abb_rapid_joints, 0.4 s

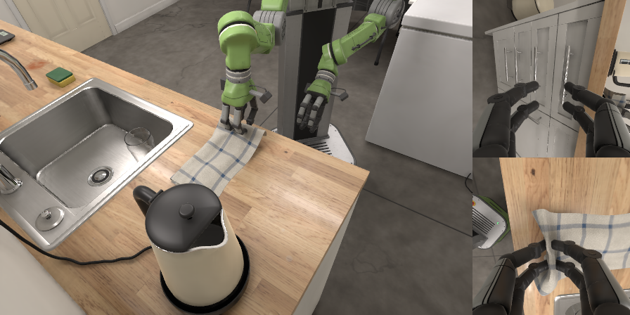R joints 27 8 41 70 115 152 132, 507 -420 962, 6 -6 -100, 72 -69 9, 0, tips 18 -9 144, 18 7 143, -18 9 143, -18 -9 144. L joints -56 -14 18 87 147 45 14, 416 -194 841, 63 -53 -57, 44 -37 82, 39, tips 18 28 147, 18 -28 147, -18 -28 147, -18 28 147. Torso joints 759. Camera 1114 -477 1511, -67 4 -74, 15 98 -9
T_ROB_R: MoveAbsJ [26.7,7.9,41.4,70.0,114.6,152.2,132.3], vmax, fine, tool0;
T_ROB_R: g_MoveTo 0.1;
T_ROB_R: Set_thumb [18.4,-9.5,144.3];
T_ROB_R: Set_index [18.4,6.6,142.5];
T_ROB_R: Set_middle [-18.4,9.2,143.3];
T_ROB_R: Set_ring [-18.4,-8.7,143.5];
T_ROB_L: MoveAbsJ [-55.7,-14.0,18.0,87.0,147.4,44.9,14.1], vmax, fine, tool0;
T_ROB_L: g_MoveTo 39.4;
T_ROB_L: Set_thumb [18.4,27.8,146.8];
T_ROB_L: Set_index [18.4,-27.7,146.8];
T_ROB_L: Set_middle [-18.4,-28.1,146.9];
T_ROB_L: Set_ring [-18.4,28.0,146.6];
Set_torso [758.9];

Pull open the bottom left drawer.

T_ROB_R: MoveAbsJ [26.0,4.6,51.5,68.0,111.3,153.7,131.0], vmax, fine, tool0;
T_ROB_R: g_MoveTo 0.0;
T_ROB_R: Set_thumb [18.4,11.7,132.3];
T_ROB_R: Set_index [18.4,-20.8,125.8];
T_ROB_R: Set_middle [-18.4,-19.8,125.7];
T_ROB_R: Set_ring [-18.4,20.5,124.9];
T_ROB_L: MoveAbsJ [-55.7,-13.0,16.0,88.1,147.5,45.1,13.9], vmax, fine, tool0;
T_ROB_L: g_MoveTo 39.5;
T_ROB_L: Set_thumb [18.4,27.9,146.8];
T_ROB_L: Set_index [18.4,-27.8,146.8];
T_ROB_L: Set_middle [-18.4,-28.2,146.9];
T_ROB_L: Set_ring [-18.4,28.1,146.5];
